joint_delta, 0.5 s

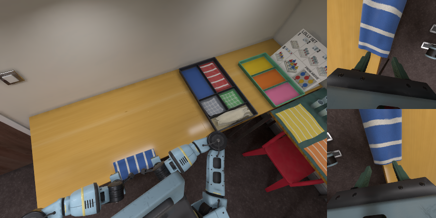R joints 138 36 -101 137 -105 84 13, 418 -120 875, 38 0 -93, 93 -1 38, 60. L joints 146 32 -109 135 -103 76 14, 424 109 875, 37 -1 -93, -93 0 -37, 60. Torso joints 317. Base. Camera 251 -48 1943, 41 -22 -89, -41 -91 4

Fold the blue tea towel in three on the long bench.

R488496514385609483395482 L492495503383622481336482 T498
